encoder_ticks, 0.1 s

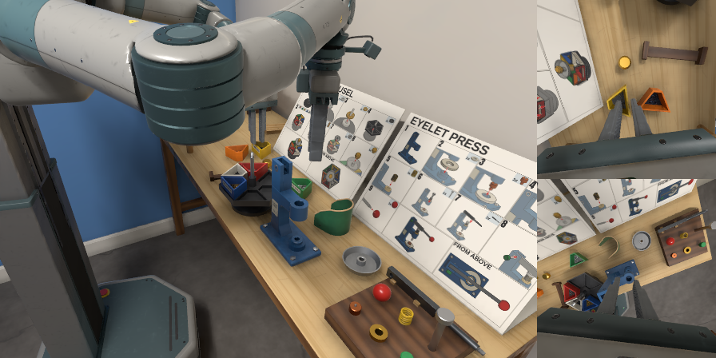R joints 80 55 -75 107 87 -98 67, 577 -337 258, -1 1 -100, -28 -96 0, 30. L joints 77 34 -101 103 74 -74 -5, 565 160 62, 0 1 -100, -97 -23 0, 21. Torso joints 850. Base. Camera 331 -933 574, 21 83 -52, 97 -24 1
2953,2678,1196,3264,3033,934,2810,30,2919,2440,894,3220,2889,1200,1993,21,850,0,0,2048

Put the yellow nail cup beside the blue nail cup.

2958,2680,1196,3179,3021,939,2596,32,2919,2440,894,3220,2889,1200,1993,21,850,0,0,2048
